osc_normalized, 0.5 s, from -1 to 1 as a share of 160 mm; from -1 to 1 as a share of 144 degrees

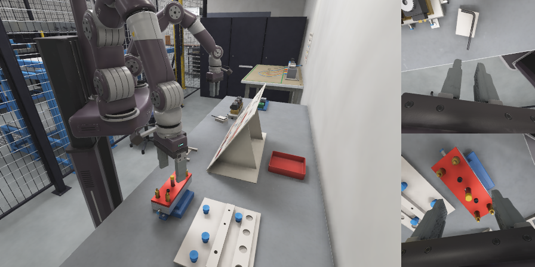R 232 -408 981, -1 0 -100, -57 82 1, 74. L 486 233 1011, 0 0 -100, -78 -63 0, 24. Base. Camera 247 -892 1353, 13 88 -47, 99 -14 0

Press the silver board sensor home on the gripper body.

[-0.003, 0.003, -0.128, -0.001, -0.002, 0.155, -0.57, 0.000, 0.000, 0.000, 0.000, 0.000, 0.000, 0.50, 0.000, 0.000, 0.000]
